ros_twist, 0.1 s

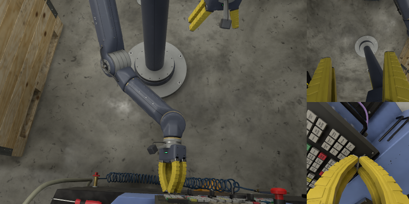R 912 -192 1025, 95 -30 0, -17 -55 -82, 0. L 440 74 1204, 0 0 -100, -19 -98 0, 110. Camera 852 -236 1873, -29 8 -95, 26 97 0

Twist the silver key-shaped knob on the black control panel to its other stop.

right_twist: {linear: {x: 0.000, y: -0.001, z: 0.000}, angular: {x: 1.40, y: -0.45, z: 0.00}}
right_gripper: {position: 0.000}
left_twist: {linear: {x: 0.000, y: 0.000, z: 0.000}, angular: {x: 0.00, y: 0.00, z: 0.00}}
left_gripper: {position: 0.110}
